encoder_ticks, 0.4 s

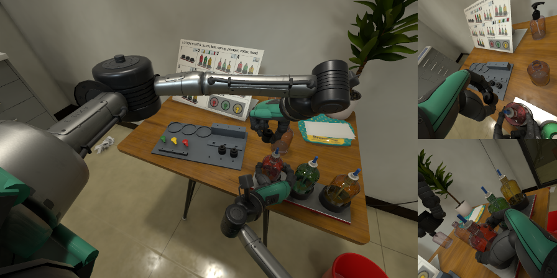R joints 23 3 -64 88 117 86 -12, 502 38 838, 93 27 -25, 28 -96 0, 55, tips 15 9 124, 24 78 125, 7 79 126, -10 43 55, -22 42 50. L joints 92 22 -87 97 55 -115 125, 510 76 952, 0 1 -100, -54 -84 -1, 22, tips 15 -28 124, 24 -65 125, 6 -64 125, -10 -43 56, -22 -42 51. Torso joints 248. Base. Head 27 39. Camera 128 39 1303, 61 35 -71, 45 -89 -5
2308,2079,1315,3048,3383,3029,1909,55,15,9,124,24,78,125,7,79,126,-10,43,55,-22,42,50,3091,2301,1053,3155,2678,740,3468,22,15,-28,124,24,-65,125,6,-64,125,-10,-43,56,-22,-42,51,248,0,0,2048,2354,2491

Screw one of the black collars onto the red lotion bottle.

2307,2079,1315,3046,3384,3028,1910,40,15,23,123,23,70,124,6,72,124,-10,44,55,-21,41,51,3155,2218,974,3073,2779,767,3558,7,16,-41,121,23,-58,123,6,-58,122,-11,-43,56,-21,-41,52,249,0,0,2048,2354,2491
